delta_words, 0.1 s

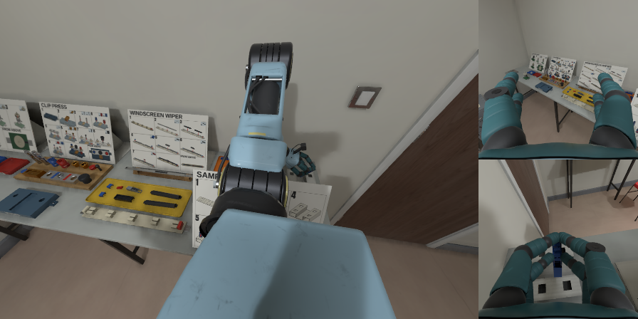R 297 501 460, 85 51 -15, -25 13 -96, 0, tips 19 -4 130, 19 6 130, -19 11 131, -19 -14 131. L -421 123 -150, -48 7 88, 88 6 47, 112, tips 19 66 131, 19 -66 131, -19 -66 131, -19 66 131. Base. Head -80 44. Camera 640, 0 70 72, 100 0 0

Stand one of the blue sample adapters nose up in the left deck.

R right 50 up 21 near 10 tipnear 10 ccw 4 tipright 11t500519489i500471480m500469481r500531482 L right 0t500500500r500500500
